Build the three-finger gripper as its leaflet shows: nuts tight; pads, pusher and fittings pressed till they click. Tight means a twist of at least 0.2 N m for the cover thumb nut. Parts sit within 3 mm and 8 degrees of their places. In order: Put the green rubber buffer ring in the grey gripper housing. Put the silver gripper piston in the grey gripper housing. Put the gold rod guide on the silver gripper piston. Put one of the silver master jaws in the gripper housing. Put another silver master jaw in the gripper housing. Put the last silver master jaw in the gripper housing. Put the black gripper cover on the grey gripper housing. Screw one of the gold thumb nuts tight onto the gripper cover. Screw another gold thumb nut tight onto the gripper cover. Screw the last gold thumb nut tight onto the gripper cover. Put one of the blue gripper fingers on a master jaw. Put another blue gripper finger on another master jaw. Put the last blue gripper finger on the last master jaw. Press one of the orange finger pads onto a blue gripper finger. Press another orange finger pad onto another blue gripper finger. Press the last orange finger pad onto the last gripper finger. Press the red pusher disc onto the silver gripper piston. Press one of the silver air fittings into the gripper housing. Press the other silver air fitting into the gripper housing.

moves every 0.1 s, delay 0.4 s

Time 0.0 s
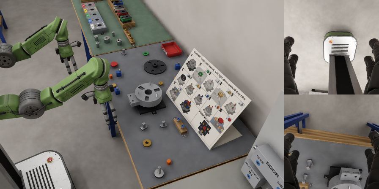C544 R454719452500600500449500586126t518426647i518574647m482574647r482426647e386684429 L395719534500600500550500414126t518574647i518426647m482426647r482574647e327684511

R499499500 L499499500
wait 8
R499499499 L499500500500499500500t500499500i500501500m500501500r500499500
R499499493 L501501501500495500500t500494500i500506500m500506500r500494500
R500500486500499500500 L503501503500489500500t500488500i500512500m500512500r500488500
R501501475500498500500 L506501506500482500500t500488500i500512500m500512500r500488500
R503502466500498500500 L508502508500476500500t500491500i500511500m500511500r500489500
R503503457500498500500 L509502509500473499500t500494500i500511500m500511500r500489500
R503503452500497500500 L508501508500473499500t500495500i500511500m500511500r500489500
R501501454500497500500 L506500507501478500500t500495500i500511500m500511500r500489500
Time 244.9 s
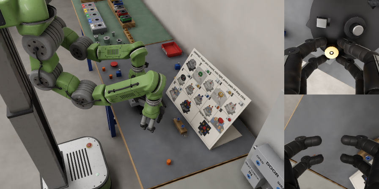C544 R509720431500600500547500588029t518477630i518523631m482523631r482477630e438684443 L492727492500600500584500446018t518517647i518484646m482484646r482516646e422679520

L499500501500446501500
L499500501500446500500
L500500502500446499500
L499501502500445500500
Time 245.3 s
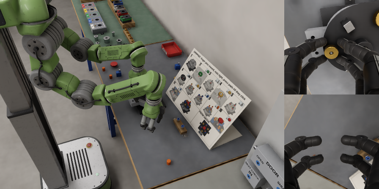C544 R509720431500600500547500588029t518477630i518523631m482523631r482477630e438684443 L492727492500600500598500520018t518517647i518484646m482484646r482516646e422681520

L499500502499446500500
L498500501500446500500
L498500500500446500500
L498500500500446500500
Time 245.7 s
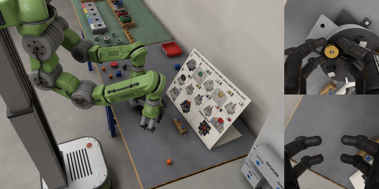C544 R509720431500600500547500588029t518477630i518523631m482523631r482477630e438684443 L493727492500600500548500588017t519517647i518484646m482483647r482515646e423682520

L499500501499448500500
L499500501500459500500
L499500501500472500500
L498501501500485500500
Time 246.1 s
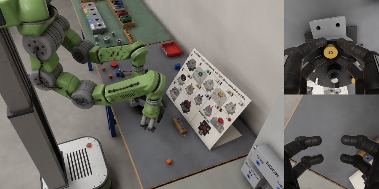C544 R509720432500600500547500588029t518477630i518523631m482523631r482477630e438684443 L493727492500600500473500596018t518517647i518484646m482483646r482516646e423684520

hold
hold
hold
L499500501500493500500t500494500i500504501m500504501r500496501
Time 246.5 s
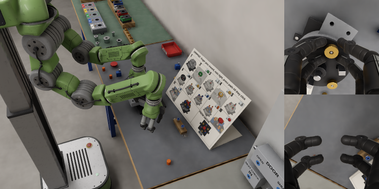C544 R509720431500600500547500588029t518477630i518523631m482523631r482477630e438684443 L493727492500600500423500564017t519517647i518484646m482483646r482516646e424684520

L499499501500483500500
L499499500500471500500i500504500m500504500r500495500
L499499500500462500500t500494500i500506500m500506500r500494500
L498498499500458500500t500494500i500506500m500506500r500494500
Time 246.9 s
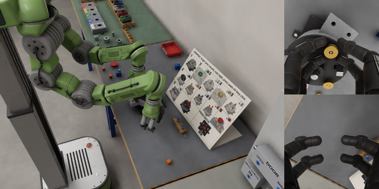C544 R509720431500600500547500588029t518477630i518523631m482523631r482477630e438684443 L493727492500600500420500560017t519517647i518483646m482483646r482516646e423685520

L499497500500458500500t500494500r500495500
L499497500499464499500i500506500m500506500r500494500
L499498500499471499500t500497498i500504498m500505498r500496498
L498498500500480500500t500491495i500513494m500513494r500487494
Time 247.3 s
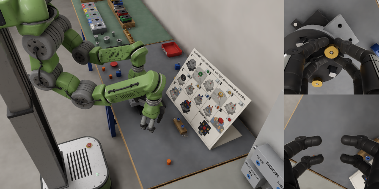C544 R509720431500600500547500588029t518477630i518523631m482523631r482477630e438684443 L493727492500600500404500527007t519510647i518488647m482487647r482511647e424685520

L499498500500490500500t500488494i500516492m500516492r500485492
L499499500500506500500
L499499500500522500500
L499498500500539500500t500488495i500517492m500516492r500484492
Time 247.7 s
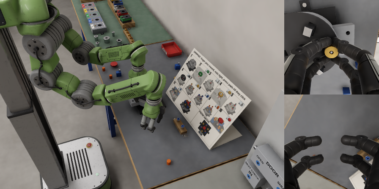C544 R509720432500600500547500588029t518477630i518523631m482523631r482477630e438684443 L492726492500600500403500475000t519506647i518493647m482492648r482506647e424686520

L499498500500550500500t500487494i500519491m500518491r500482491
L499499500500555500500t500486493i500521489m500520490r500480490
L499498500500556500500
L498498500499556500500
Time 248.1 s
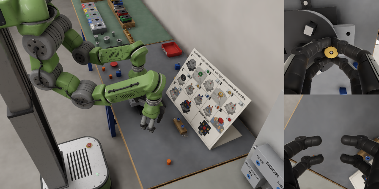C544 R509720431500600500547500588029t518477630i518523631m482523631r482477630e438684443 L492726492500600500402500480000t519504646i518493647m482494646r482505646e424685520

L498499500499555500500r500480489
L498499500500555500500t499487493i500520489m500516491r500483490
L498499500500555500500i500520490m500515492r500483491
L498499500500555500500i500520489m500516491r500481490
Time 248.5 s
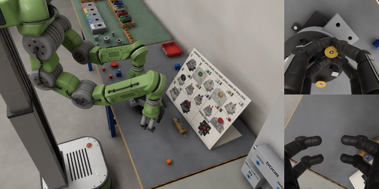C544 R509720431500600500547500588029t518477630i518523631m482523631r482477630e438684443 L493726492500600500414499552000t519504646i518493647m482495646r482505646e424684520

L498500500500555500500t499486493i500521489
L498500500500556500500r500481489
L499499501500556500500
L499499501500555500500
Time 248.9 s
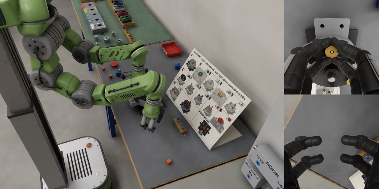C544 R509720431500600500547500588029t518477630i518523631m482523631r482477630e438684443 L493726492500600500477500597000t519504646i518493647m482497645r482504646e424683520

L499499501500555500500
L499499501499555500500
L499499501499555500500
L499499501500555499500
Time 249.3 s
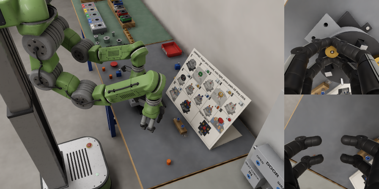C544 R509720431500600500547500588029t518477630i518523631m482523631r482477630e438684443 L493726491499600500553500585000t519504646i518493647m482498645r482505647e423682520

L499499501500556499500r500481490
L499499501500556500500
L499500501500555500500
L499500501500555500500
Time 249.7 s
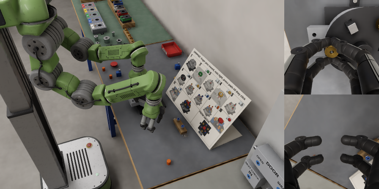C544 R509720431500600500547500588029t518477630i518523631m482523631r482477630e438684443 L492726491499600500597501522000t519504646i518493647m482497645r482505646e423680520

L499500501500555500500
L499499500499555500500
L499499500499555500500
L499499500500556500500
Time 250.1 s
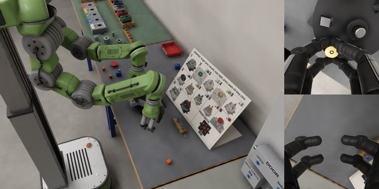C544 R509720431500600500547500588029t518477630i518523631m482523631r482477630e438684443 L492726492500600500584501446000t519503646i518493647m482497645r482505646e422678520

L499499500500556499500
L499498500499555499500
L499498500499553500500
L500499500500545500500
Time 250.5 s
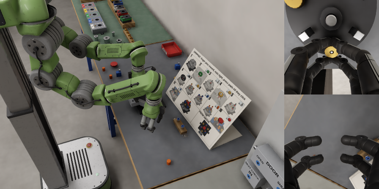C544 R509720431500600500547500588029t518477630i518523631m482523631r482477630e438684443 L492726492499600500521500402000t519503646i518493647m482497645r482505647e422675521

L500499500500534500500
L499499500500518500500
L499499500500506500500
Lt500487493
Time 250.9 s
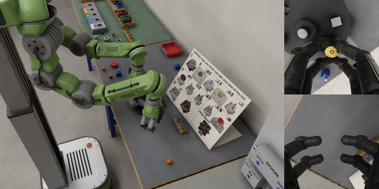C544 R509720431500600500547500588029t518477630i518523631m482523631r482477630e438684443 L492726492500600500445500416000t519503646i518493647m482498644r482505647e421672521

hold
L499499500500498500500i500520489m500514492
L499499500500491500500t499493496i500513493m500508496r500488493
L499499500500481499500t499504499i500500498m500495500r500501498
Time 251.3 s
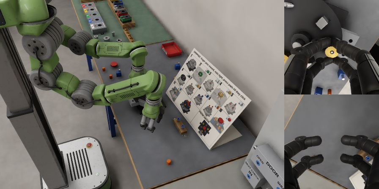C544 R509720431500600500547500588029t518477630i518523631m482523631r482477630e438684443 L492726492500600500422500437000t519504646i518493647m482498644r482505647e421671521

L499499500500466499500t499512500i500491500m500487502r500511500
L499499500500453500500i500490500m500486502r500512501
L499499500500447500500t500510501i500491501m500486502r500514502
L499499501500446500500t500504501m500494501
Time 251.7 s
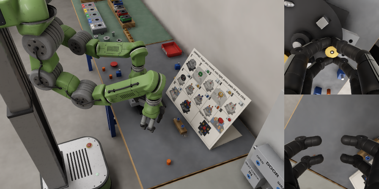C544 R509720431500600500547500588029t518477630i518523631m482523631r482477630e438684443 L492726492500600500425500434000t519504646i518493647m482498644r482505647e421671521

L498500501500446500500t500501500r500502500
L498499501500446500500m500501500
L498499500500446500500
L498499500500446500500
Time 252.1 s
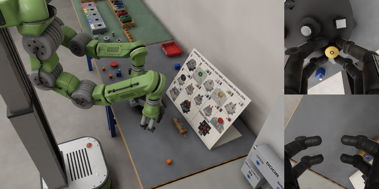C544 R509720431500600500547500588029t518477630i518523631m482523631r482477630e438684443 L493726492500600500465500406012t518515646i518486646m482486646r482513646e422673521

L498500500500446500500r500499500
L498500500500446500500
L499499500500446500500
L499499501501446500500
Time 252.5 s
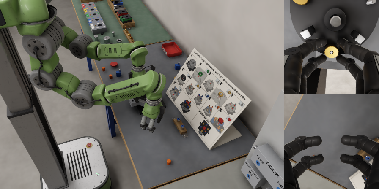C544 R509720431500600500547500588029t518477630i518523631m482523631r482477630e438684443 L492726492500600500541500409017t518517647i518484646m482483647r482518647e422676521

L499499501501446500500
L499499500500447500500
L499500501500446500500
L499499501500446500500
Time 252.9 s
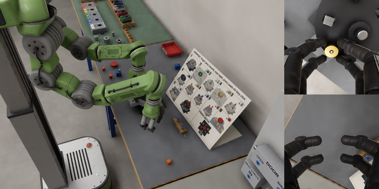C544 R509720431500600500547500588029t518477630i518523631m482523631r482477630e438684443 L492726491500600500596500472017t518516646i518484646m482483646r482517647e422679520

L498500501500446500500
L498500501500446499500
L498501501500446500500
L499499501500446500500
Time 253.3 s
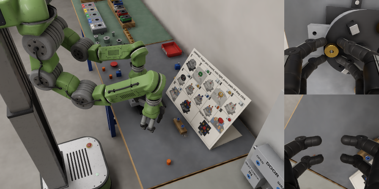C544 R509720431500600500547500588029t518477630i518523631m482523631r482477630e438684443 L493726491500600500588500548017t518516646i518484646m482483646r482517647e423680520

L499498501500446500500
L499499501500446500500
L498499500500447500500
L499498500500449500500
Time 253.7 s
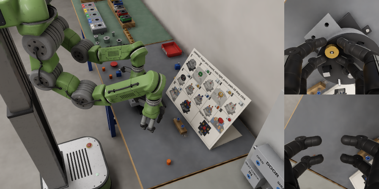C544 R509720431500600500547500588029t518477630i518523631m482523631r482477630e438684443 L493727491500600500530500596017t518516646i518484646m482483646r482516647e423683520

L498499501500459500500
L499500502500471500500
L499499501500486499500
hold
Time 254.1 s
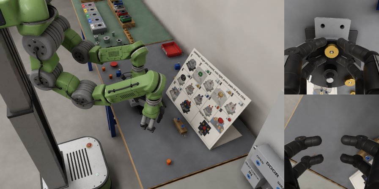C544 R509720431500600500547500588029t518477630i518523631m482523631r482477630e438684443 L493726492500600500454500589017t518516646i518484646m482483646r482516647e424684520

L498500500500500500500
hold
L498499501500498500500t500497500i500502500m500502500r500497500
L498499501500492500500t500495500i500505500m500505500r500495500
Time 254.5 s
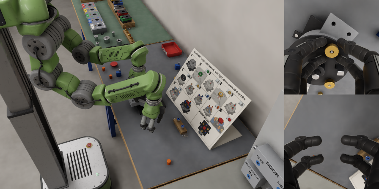C544 R509720431500600500547500588029t518477630i518523631m482523631r482477630e438684443 L493726492500600500421500561017t518516646i518484646m482483646r482516647e424684520

L499499501500484500500
L499499501500472500500t500495500i500505500m500505500r500495500
L498498501500462500500t500495500i500505500m500505500r500495500
L498498501500457499500t500495500i500505500m500505500r500495500
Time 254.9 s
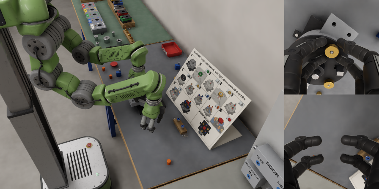C544 R509720431500600500547500588029t518477630i518523631m482523631r482477630e438684443 L493726492500600500419500559015t518515646i518484646m482484646r482515647e424684520

L499498501500458499500t500495500i500505500m500505500r500495500
L499499501500464500500t501500500i500505500m500505500r500495500
L499499501500471500500t500497498i500504498m500505498r500495498
L499499501500480500500t500491496i500511494m500512494r500488494
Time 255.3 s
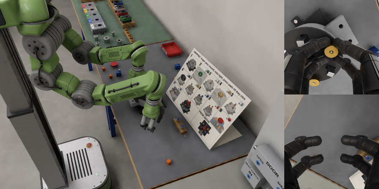C544 R509720431500600500547500588029t518477630i518523631m482523631r482477630e438684443 L492726492499600500404499527005t518510647i518489647m482489647r482510647e424685520

Lt499488495i500514493m500515492r500485492
L499499501499507499500r500486493
L499499501499522499500
L499499501500538500500t500490495i500514493m500515493r500486493
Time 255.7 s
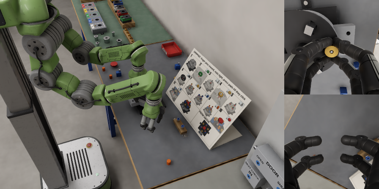C544 R509720431500600500547500588029t518477630i518523631m482523631r482477630e438684443 L492726492500600500404500471000t519508646i518494646m482493647r482506647e424685520

L499499500500549500500t500491496i500514494m500513494
L499499500500554500500t500489495i500516492m500515493r500484492
L499499500500555500500t500488494i500517491m500517491r500482491
L499499500500555500500t500487493i500519490m500519490r500481490
